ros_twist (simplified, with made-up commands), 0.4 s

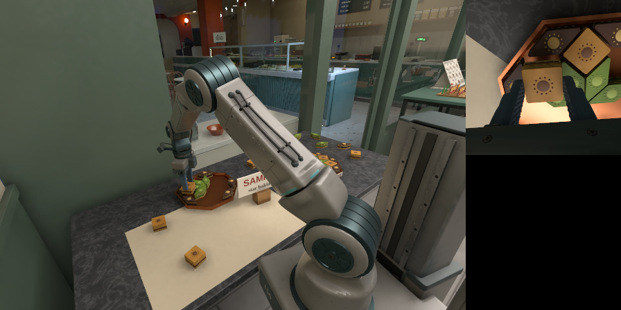R 278 -542 935, 0 -1 -100, -50 -87 1, 44. Base. Camera 331 231 1415, -27 -86 -44, -94 33 -6

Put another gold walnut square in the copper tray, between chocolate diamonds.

twist: {linear: {x: 0.001, y: 0.001, z: -0.051}, angular: {x: 0.00, y: 0.00, z: 0.00}}
gripper: {position: 0.040}
cmd_vel: {linear: {x: 0.000, y: 0.000}, angular: {z: 0.000}}
